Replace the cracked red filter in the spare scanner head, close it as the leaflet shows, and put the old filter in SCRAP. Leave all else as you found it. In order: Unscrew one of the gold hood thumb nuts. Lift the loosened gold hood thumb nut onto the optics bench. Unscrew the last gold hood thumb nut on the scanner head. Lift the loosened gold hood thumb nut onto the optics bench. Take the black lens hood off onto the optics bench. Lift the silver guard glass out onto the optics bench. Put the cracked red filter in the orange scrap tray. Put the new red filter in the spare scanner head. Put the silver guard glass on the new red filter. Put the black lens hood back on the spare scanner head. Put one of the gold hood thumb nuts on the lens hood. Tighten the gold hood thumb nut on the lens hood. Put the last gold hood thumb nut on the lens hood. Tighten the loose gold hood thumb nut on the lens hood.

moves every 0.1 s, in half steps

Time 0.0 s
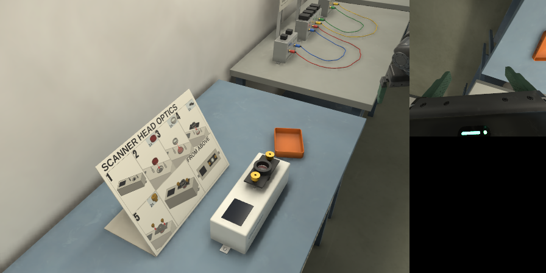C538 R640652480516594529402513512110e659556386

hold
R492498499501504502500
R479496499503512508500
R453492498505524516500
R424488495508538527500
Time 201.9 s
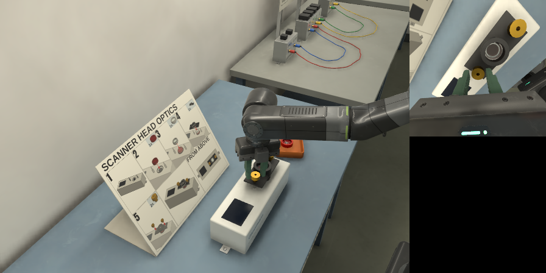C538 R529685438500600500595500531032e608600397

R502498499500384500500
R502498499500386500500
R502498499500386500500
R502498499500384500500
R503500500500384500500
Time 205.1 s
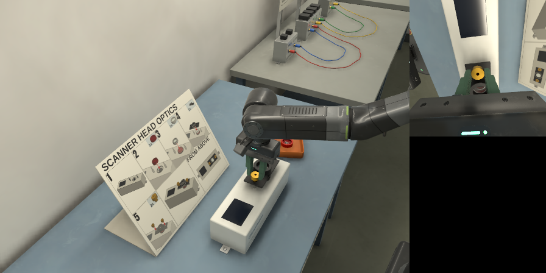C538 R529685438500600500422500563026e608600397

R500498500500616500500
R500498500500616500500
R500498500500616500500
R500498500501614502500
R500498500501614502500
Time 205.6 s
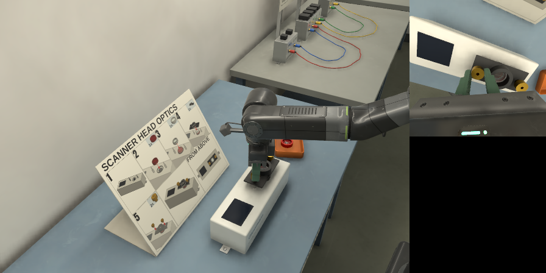C538 R529685437500600500522500598026e608600397

R500498500501616502500
R500498500500616500500
R500498500500614500500
R500498500501614502500
R500498500501616502500
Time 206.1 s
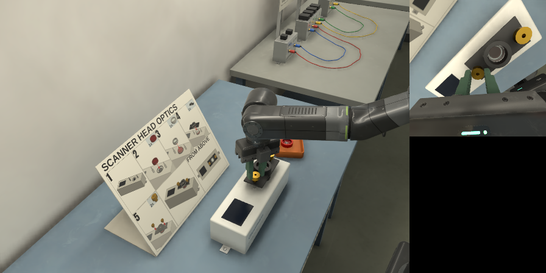C538 R529685437500600500597500525026e608600397

R500498500500616500500
R500498500500616500500
R500498500501614502500
R500498500501614502500
R502498499500616500500
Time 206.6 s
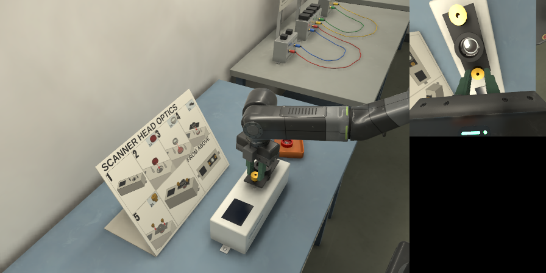C538 R529685437500600500565500424026e608600397

R502498499501616502500
R502498499501606502510
R502498499500566500506
R502498499500524500500
hold
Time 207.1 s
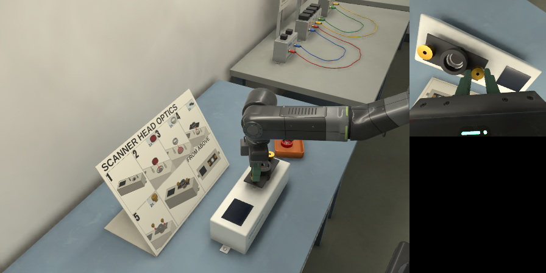C538 R529685437500600500497500400026e608600397

hold
hold
R503498500500490500500
R503498500500450500500
R503498500500408500500
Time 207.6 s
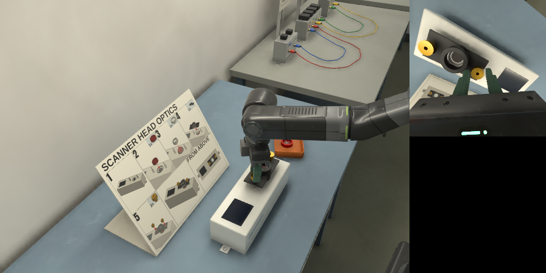C538 R529685437500600500514500401032e608600396

R502498499500388500500
R502498499500384500500
R502498499500384500500
R503498500498386501500
R503498500498386501500
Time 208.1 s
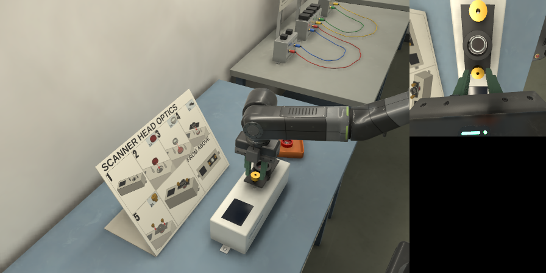C538 R529685437500600500594500466032e608600396

R503498500500384500500
R502498499500384500500
R502498499500384500500
R502500499500384500500
R502500499500386500500
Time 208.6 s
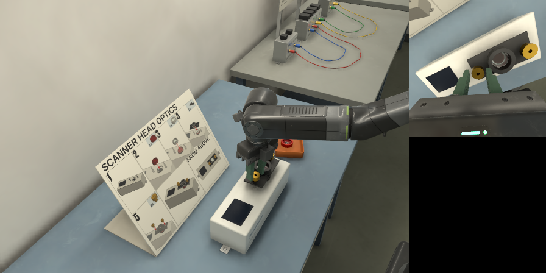C538 R529685437500600500572500570032e608600397

R503498500500386500500
R503498500500384500500
R503498500501384502500
R502498499501386502500
R502498499500386500500
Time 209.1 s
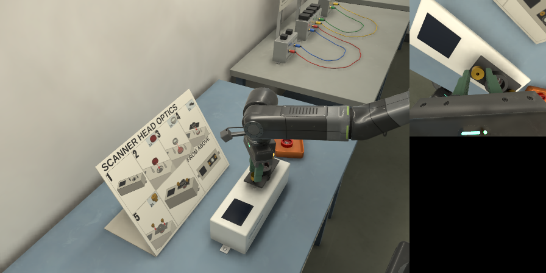C538 R529685437500600500470500596032e608600396

R502498499500384500500
R503498500500384500500
R503498500500384500500
R500500500500384500500
R502500499501386502500
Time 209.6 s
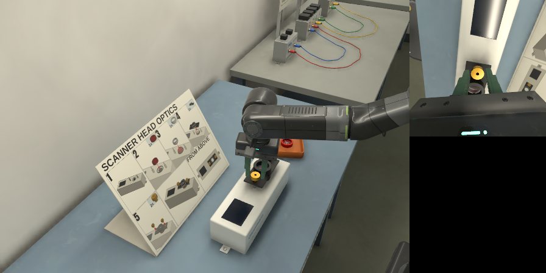C538 R529685437500600500401500516032e608600397

R503498500501386502500
R503498500500392500468
R502498499500434500500
R502498499500478500500
hold
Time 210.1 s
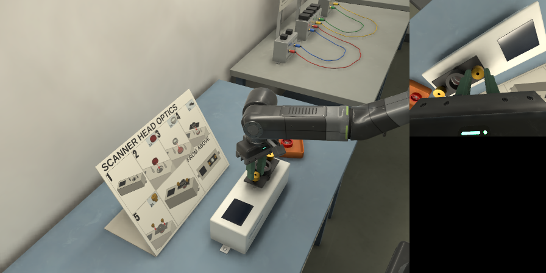C538 R529685438500600500416500445024e608600397

hold
hold
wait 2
R502498499500546500500
R502498499500592500500
R502498499501608502500
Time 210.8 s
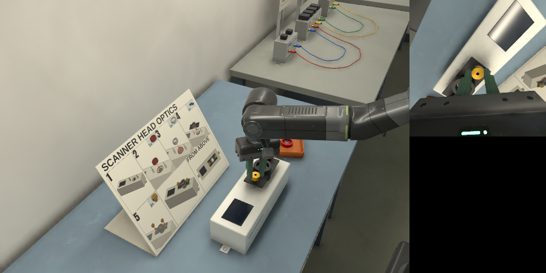C538 R529685438500600500401500487024e608600397

R502498499501610502500
R502498499500610500500
R502498499498608501500
R502498499498608501500
R502498499500610500500
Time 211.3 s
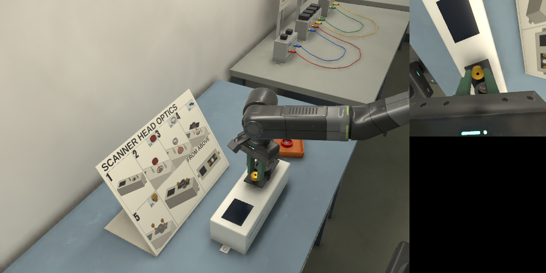C538 R529685438500600500439500579024e608600396

R500498500500610500500
R500498500500608500500
R500498500500608500500
R500498500500610500500
R500498500501610502500
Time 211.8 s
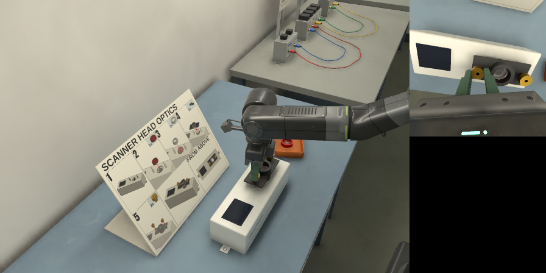C538 R529685437501600500538500592024e608600397

R500498500501610502500
R500498500501610502500
R500498500500610500500
R502498499500610500500
R502498499501610502500
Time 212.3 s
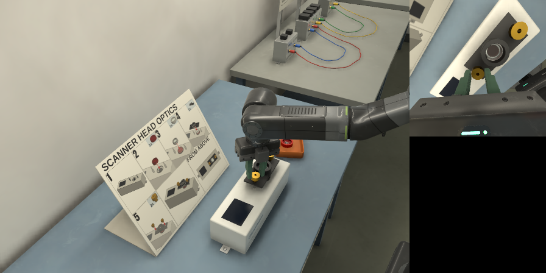C538 R529685438501600500599499514027e608600397

R500498497501612502500
R502498499498612501500
R500498500498610501500
R500498500500602500500
R500498500501564502500
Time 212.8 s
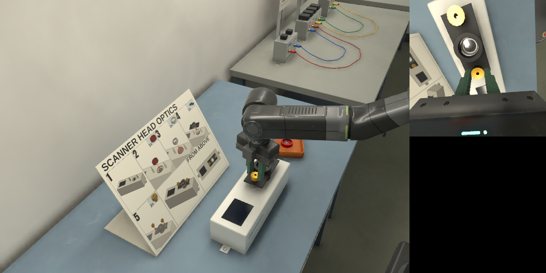C538 R529685437500600500565500424025e608600396

R500498500501524502500
R503498500500504500500
hold
R503498500500504500500
R503498500500538500500
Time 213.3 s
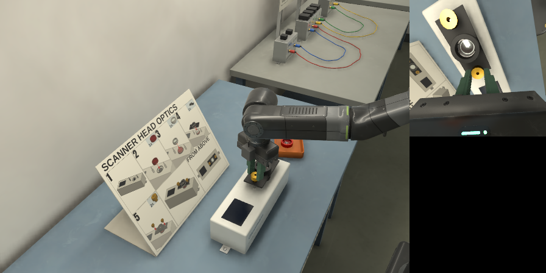C538 R529685437500600500559500419025e608600396

R502498499500572500500
R502498499500588500500
R503500500500588500500
R503500500500556500500
hold
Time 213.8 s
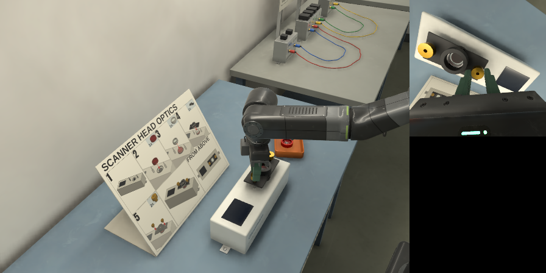C538 R529685437500600500500500400026e608600397

hold
hold
hold
R502498499500500500511
hold
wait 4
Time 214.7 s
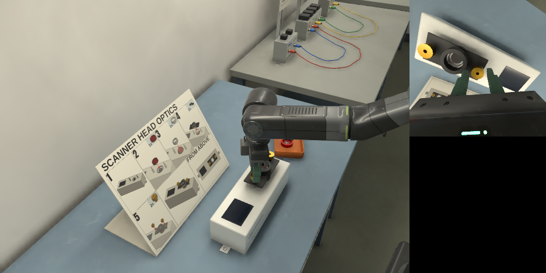C538 R529685437500600500499500400036e608600396

R503496500
R503484500
R503468500500498500540
R508456501504484499540
R514452505512466499522
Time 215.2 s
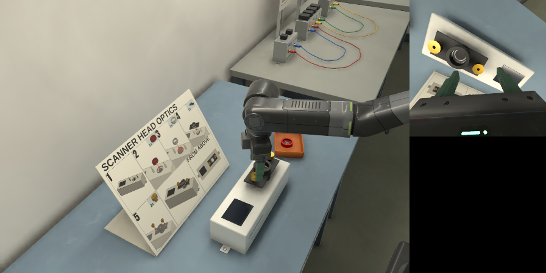C538 R530678438500600503508502400079e610599396

R519460508518440497500
R521472511524418495500
R524476512526410495500
R526476511526408495500
R524476512526406495500
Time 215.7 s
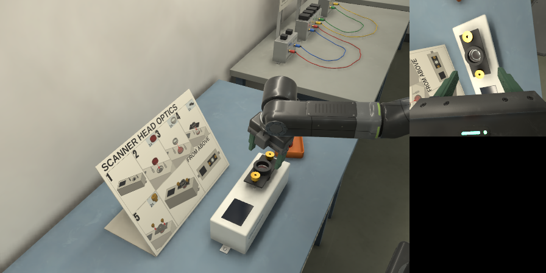C538 R536670441493597524577520439079e621596391

R521476511528406494500
R520476510528408494500
R522476509526408495500
R520476507526408495500
R520476507528408494500
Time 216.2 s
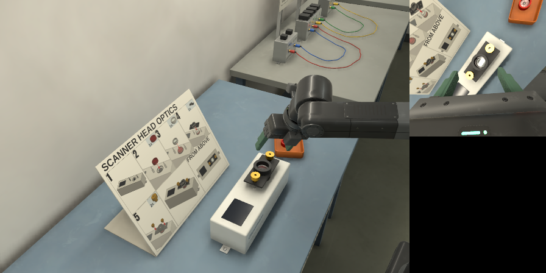C538 R541664443471590533594520528079e638592387

R521476504527406492500
R520476503525408493500
R517480502524418495500
R516484501520432497500
R513488500515450496500
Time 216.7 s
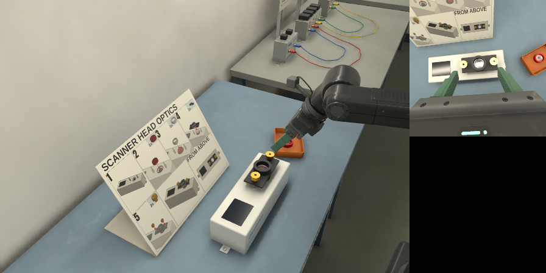C538 R546658444452585523548503587079e650592383

R508490501510468497500
R503496500504484499500
hold
hold
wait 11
R501500502
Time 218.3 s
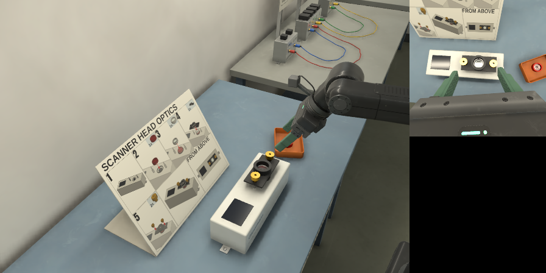C538 R546658444451585520539500592079e652592383

hold
R500500500
hold
hold
hold
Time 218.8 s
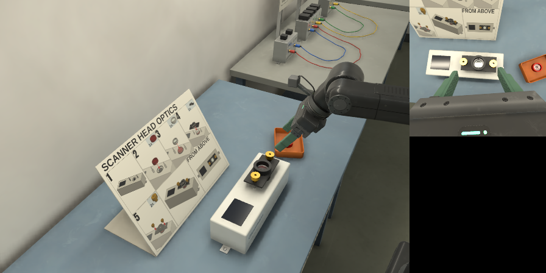C538 R546658444451585520539500592079e651592383

done
